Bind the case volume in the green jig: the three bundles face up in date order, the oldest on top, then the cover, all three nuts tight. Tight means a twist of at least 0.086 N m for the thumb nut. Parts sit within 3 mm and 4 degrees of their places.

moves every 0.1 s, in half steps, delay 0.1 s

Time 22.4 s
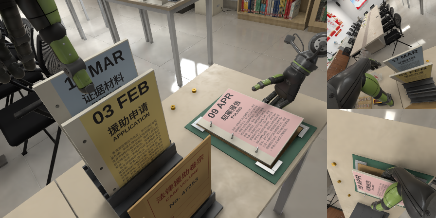C541 R556624389406523476521597512082t515499624i521594625m504599625r488595621l474598605e651589344 L461529304500600500584500446096t515512623i521394624m504394625r487393622l472396602e473531235

R521498515m500502499
R519496516m500495500l499498501e501492502
R517496515m500493500l500497501
R516496513r500498500
R512496508r500497500l500498501
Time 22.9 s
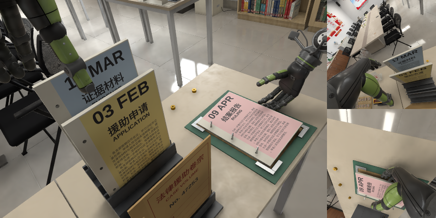C541 R561624394406523476521597512081t515499624i521595625m505597625r488596621l472596606e651588344 L461529304500600500584500446096t515512623i521394624m504394625r487393622l472396602e472531235

R509498505l500498501
hold
Rl501500500
Rl500501500
hold
Ri500499500m499499500l500501500
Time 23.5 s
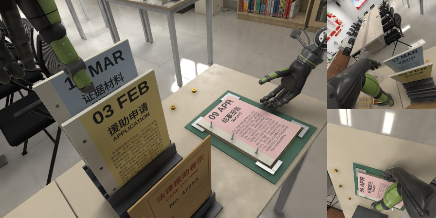C541 R562624395406524476521597512080t515499624i521595625m505595625r488595621l473595607e651588344 L461529304500600500584500446096t515512623i521394624m504394625r487393622l472396602e472531235

R501496497
R501494497503498501500t500502500r500499500l500499500
R502490499506498504500t500501500m500499500
R502486499509496507500i500499500r500498500
R499484498512496508500t500506500i500496500m500498500
R497480497515494509500t500503500i500497500m500497500r500498500l499502500
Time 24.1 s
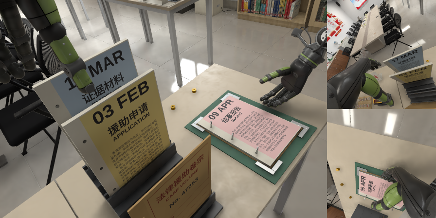C541 R563622395406522475519597516078t515500624i521594625m504594625r488594621l473591608e652589343 L461529304500600500584500446096t515512623i521394624m504394625r487393622l472396602e472531235

R494474496518492512500t500509501i500495501m500497501r500498500
R492470497521492515500t500501500i500498500m500496500r500497500l499500500
R490466496524492516500t500506500i500496500m500499500
R487462495525490518500t500500499i500498500m500496500r500496500l500497501
R484458493527488519500t500508500i500496500
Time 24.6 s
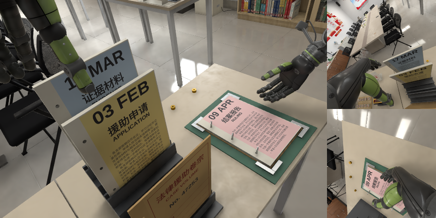C541 R560615395405515472504593536065t515508625i521587625m504590625r488590621l472591608e652594339 L461529304500600500584500446096t515512623i521394624m504394625r487393622l472396602e472531235

R479454491527488519500t499500500i500498500m500495500r500496500l500496501
R474452489527488519500t500507500i500496500m500498500
R468450485527488519500t500499500m500496500r500496500l500496500
R461450484527490519500t500507500i500497500m500499500
R456448481527490519500t500500499i500497500m500496500r500496500l500497500
